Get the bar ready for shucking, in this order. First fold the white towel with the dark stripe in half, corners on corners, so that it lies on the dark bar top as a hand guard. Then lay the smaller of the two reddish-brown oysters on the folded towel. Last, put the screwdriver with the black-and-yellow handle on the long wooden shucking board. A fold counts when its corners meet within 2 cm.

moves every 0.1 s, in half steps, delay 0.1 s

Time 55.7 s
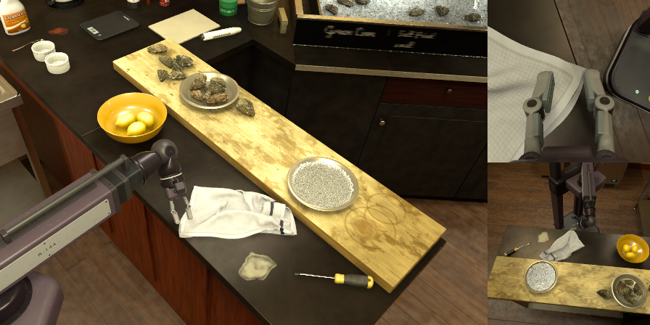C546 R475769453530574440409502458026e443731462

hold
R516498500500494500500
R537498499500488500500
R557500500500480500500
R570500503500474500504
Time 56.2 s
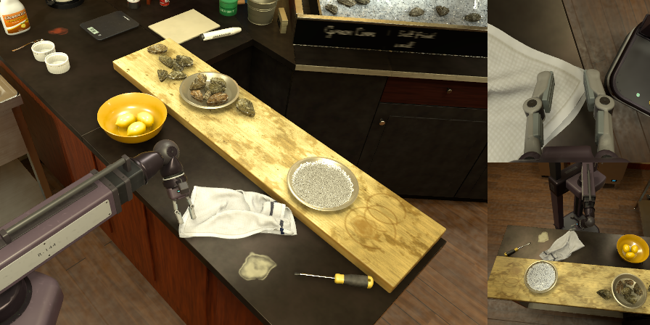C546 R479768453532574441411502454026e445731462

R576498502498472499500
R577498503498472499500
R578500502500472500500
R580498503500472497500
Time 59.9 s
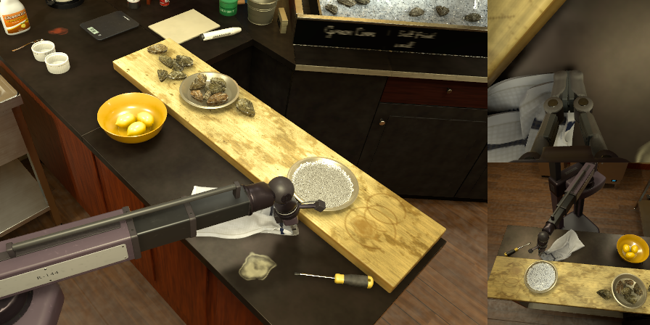C546 R556780454534594500500501400000e517733442

hold
R499504502499500507500
R497506500498500512500
R499506502500500510500
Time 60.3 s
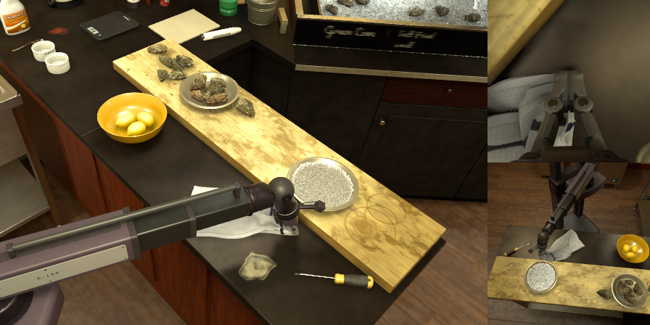C546 R555780454533594500499500400000e517733443

R500506500501502508500
R501506493501504506500
R499506482499506504500
R500506469497510503500
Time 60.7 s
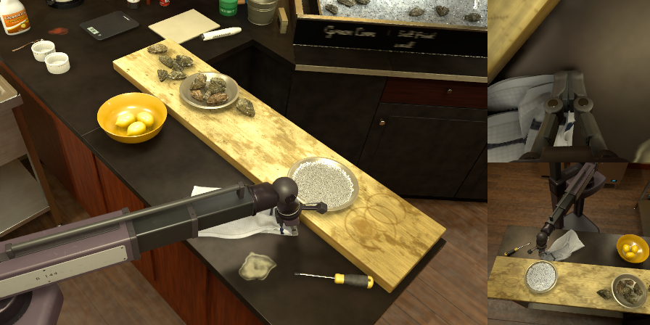C546 R555780454528596501498501400000e520733442

R499506460499512502500
R498506455499514502500
R497506449496516502500
R497506449496516502500
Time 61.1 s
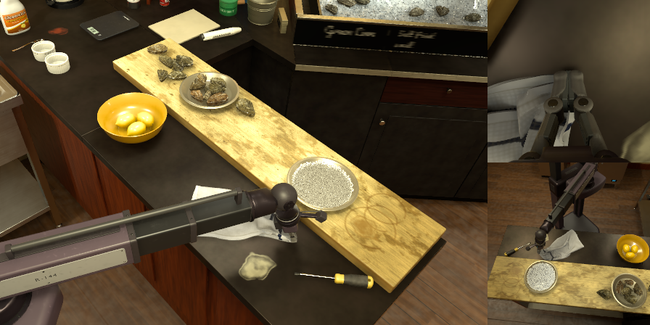C546 R554781447528596499490502401000e518733437

R496506451496516502500
R494506454496516502500
R493506461499514502500
R494506469499510502500
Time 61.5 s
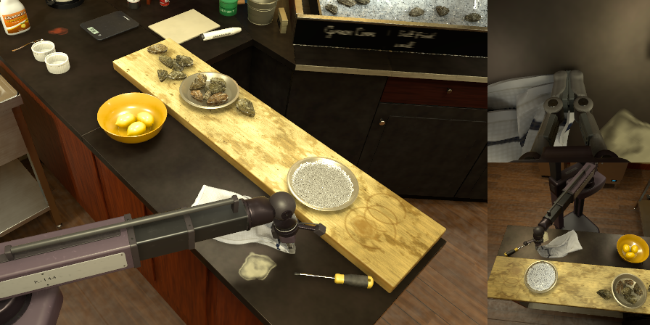C546 R552781437527596495478501402000e516733430

R498504477496506502500
R501502486495502496500
R503498493493502489500
R505490494491502480500
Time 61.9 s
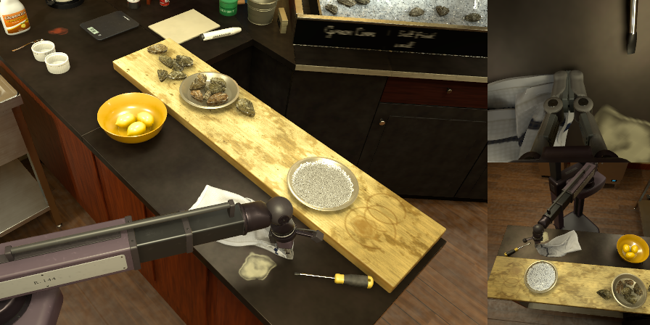C546 R551780434529596494474502403000e514733427

R503480497491500470514
R494472501490500464513
R487466503491500467527
R487468503492500468500
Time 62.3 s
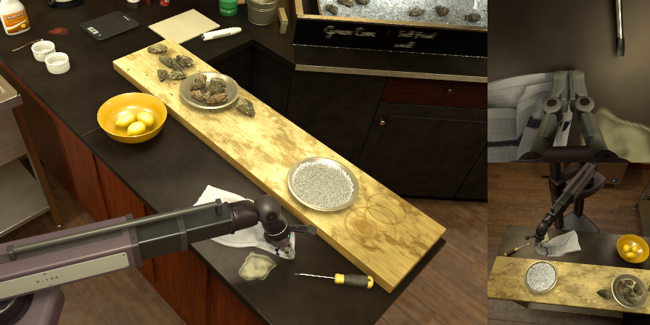C546 R551777433547587488473501404004e504734428

R487470503493500471500
R490480502495500483500
hold
hold
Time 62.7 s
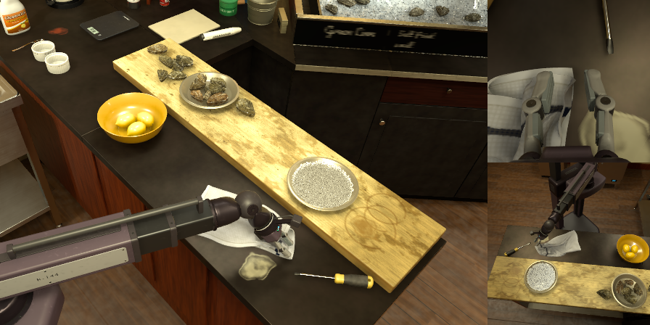C546 R548772433563576484474502404027e494733430

hold
hold
hold
R506514499504504511485
R511526499507508523473
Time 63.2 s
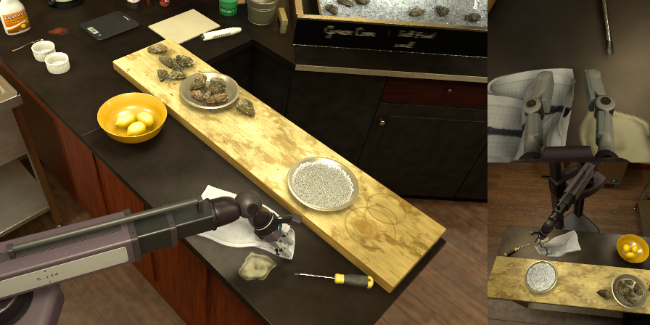C546 R548772433563576484474502404027e494733430

R514530499509508530500
R510528498508508532500
R504524498507508529500
R502520501508506525500
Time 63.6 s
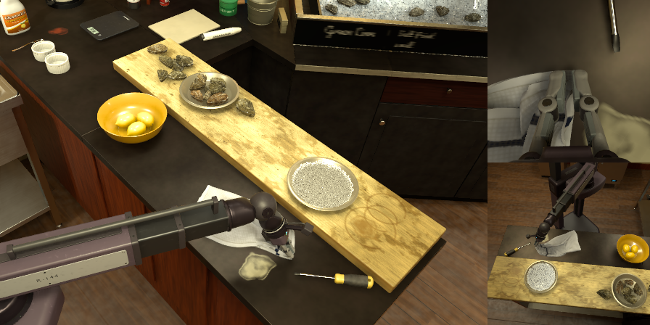C546 R551777433545588485468501405000e505733430

R502514501508502522500
R501510498506500518500
R501508498504500514500
R500508500502500510500
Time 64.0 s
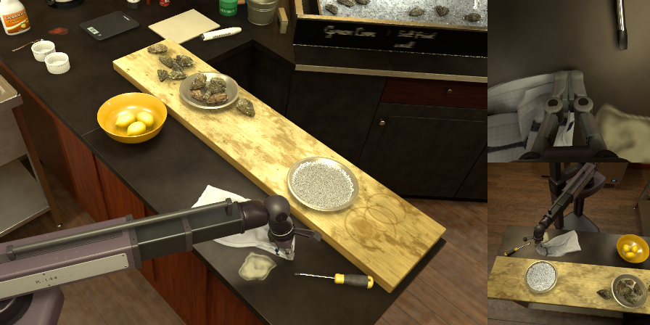C546 R551780433530595490465501406000e513733428

R497506495501504506500
R492506488499506504500
R484506479497510503500
R480506468499514502500
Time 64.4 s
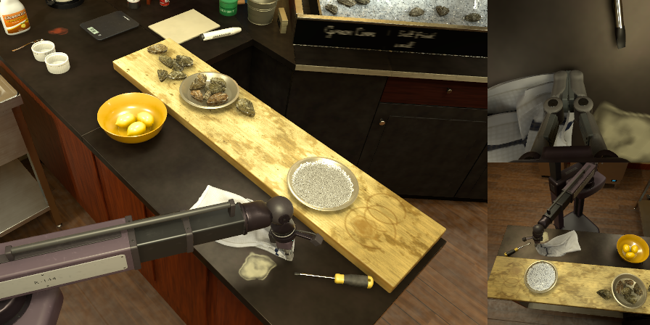C546 R550780432526596491463501407000e514733427

R476506463499518502500
R506504502500500500500
hold
hold
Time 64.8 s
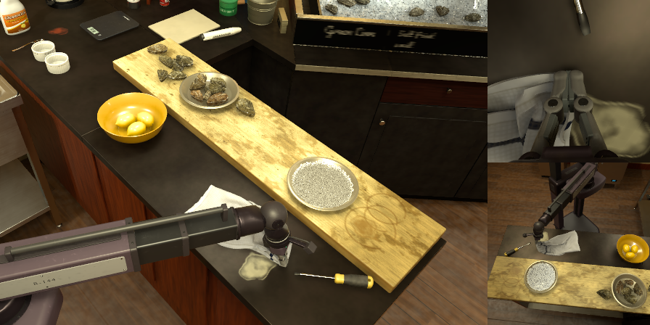C546 R547780428526596490457502410000e511733424

hold
hold
R507504503500500503500
R506506502501502506500
R503506497499504504500
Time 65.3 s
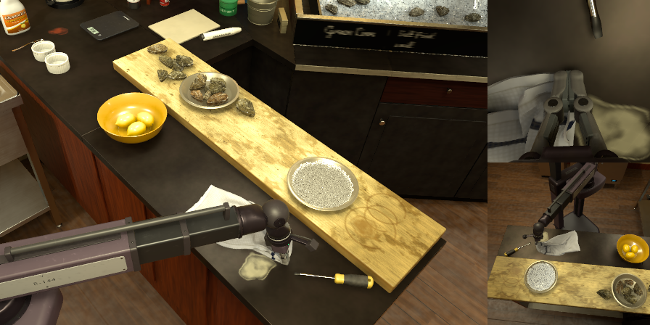C546 R547780429526596490459502409000e512733425

R496506489499506502500
R492506481497506500500
R506504502500498500500
hold
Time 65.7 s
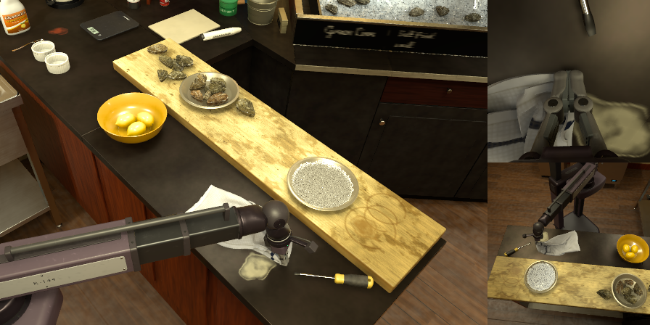C546 R546781428525596490455502411000e511733424

hold
R509504508499500502500
hold
R509502508498500496500
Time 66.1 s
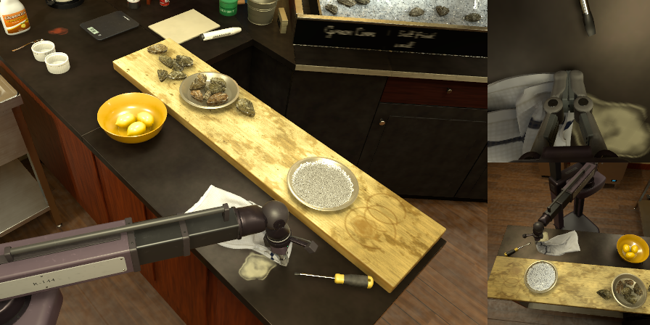C546 R547780428525596490457502410000e511733424

R509496508493496484500
R508488506487494474500
R505478504487496469500
R499470504484502466514
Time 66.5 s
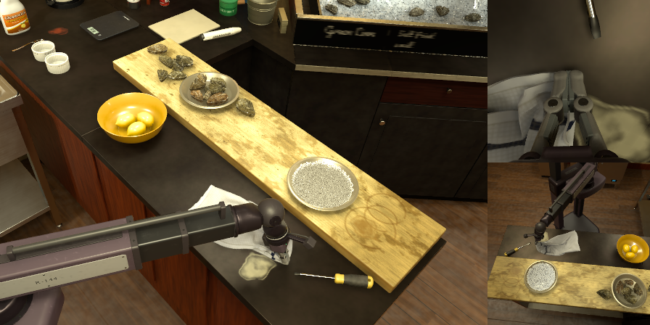C546 R548780429534593486459502409000e507733426

R498466512484506466512
R503468525485508470524
R506470546487510474500
R506472569489512478515
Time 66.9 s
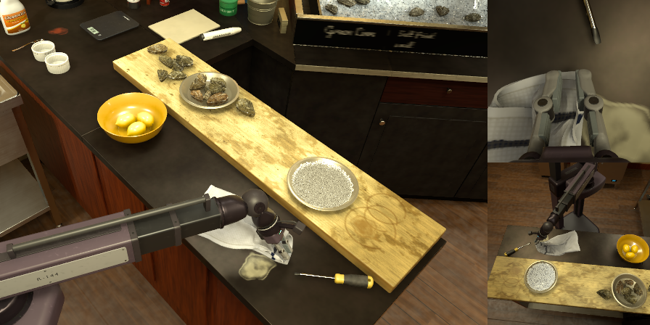C546 R548773432554580475456501410013e498733433

R502478589491512482500
R499484587493512489500
R499492548
hold
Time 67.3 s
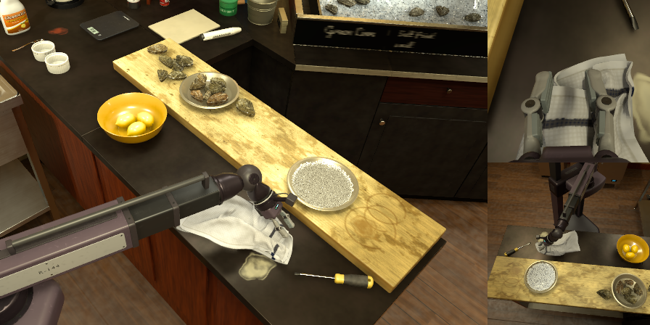C546 R549769449561571464449501414028e497733452

hold
hold
R495514503508506509503
R491528505515514520503
